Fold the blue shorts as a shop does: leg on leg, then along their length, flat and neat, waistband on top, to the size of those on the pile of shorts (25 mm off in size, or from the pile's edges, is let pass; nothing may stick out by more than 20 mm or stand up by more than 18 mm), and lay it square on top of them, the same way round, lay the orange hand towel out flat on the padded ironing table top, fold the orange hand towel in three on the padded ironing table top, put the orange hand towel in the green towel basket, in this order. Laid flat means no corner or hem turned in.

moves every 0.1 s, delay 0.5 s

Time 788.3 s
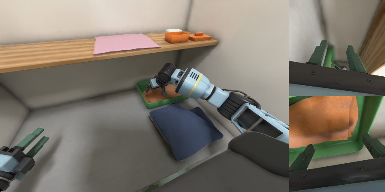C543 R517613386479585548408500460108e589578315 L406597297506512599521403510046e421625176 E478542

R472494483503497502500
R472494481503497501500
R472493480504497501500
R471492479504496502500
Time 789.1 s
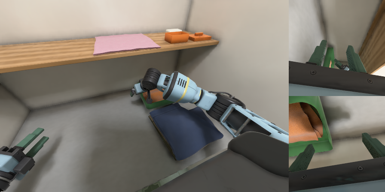C543 R493608371472580554411500453108e578581316 L406596297506512599521403510046e421625176 E478542

R477492477503496502500
R480493478502496501500
R482493477502497501500
R483492477502497502500
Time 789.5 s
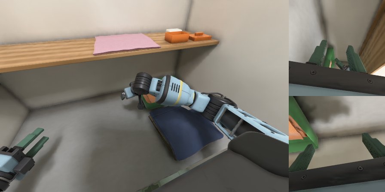C543 R481605361466576556414500448108e572581317 L406596297506512599521403510046e421625176 E478542

R485493477501497501500
R487493478501497501500
R489494479501497501500
R489494479501497501500e491498500
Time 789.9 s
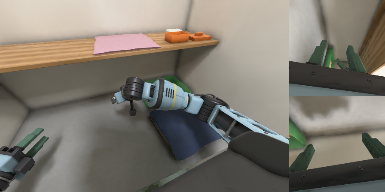C543 R472601351462573557417500444108e566582316 L406596297506512599521403510046e421625176 E478542

R491494480501498501500
R492494481501498501500
R493496482501498501500
R494496485501498500500
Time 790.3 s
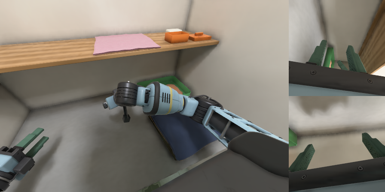C543 R466598341458571557420500440108e561583316 L406596297506512599521403510046e421625176 E478542

R497498492
R499499497
hold
hold
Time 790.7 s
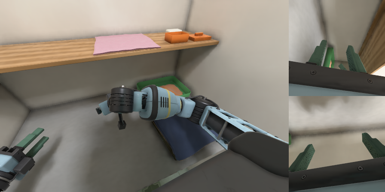C543 R462596332455569556422500438108e557583315 L406596297506512599521403510046e421625176 E478542

hold
hold
hold
hold
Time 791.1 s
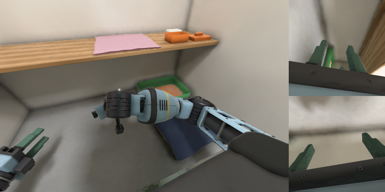C543 R460595329454569556423500437108e556583315 L406596297506512599521403510046e421625176 E478542

hold
hold
hold
hold
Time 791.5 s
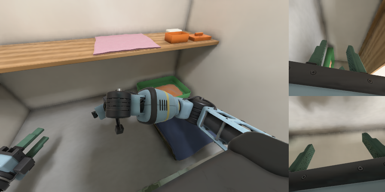C543 R460595329454569556423500437108e556583315 L406596297506512599521403510046e421625176 E478542

hold
hold
hold
hold
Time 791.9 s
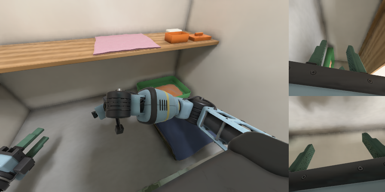C543 R460595329454569556423500437108e556583315 L406596297506512599521403510046e421625176 E478542

done
